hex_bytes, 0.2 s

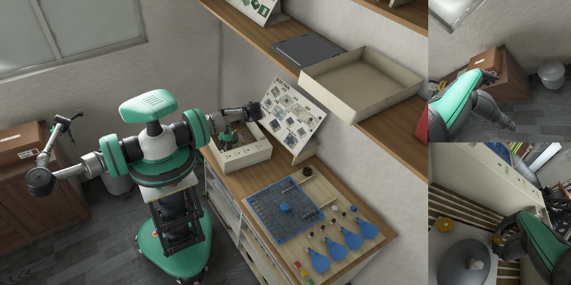R 82 1459 1283, -1 100 0, 13 0 -99, 18, tips 16 31 123, 24 65 125, 6 64 124, -10 40 62, -21 39 56. L -785 1176 1092, 0 100 0, 77 0 -64, 96, tips 15 12 123, 21 -106 124, 4 -106 125, -13 -107 122, -28 -104 102. Base. Camera 2271, 0 74 67, 100 1 0

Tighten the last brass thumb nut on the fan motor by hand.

80E7FD803803813973F758008008008047E77FF7FE7F180A8017FE7E67FA7FE7F3800800800800800800000800800800800800800800800800800800800800800800800800800
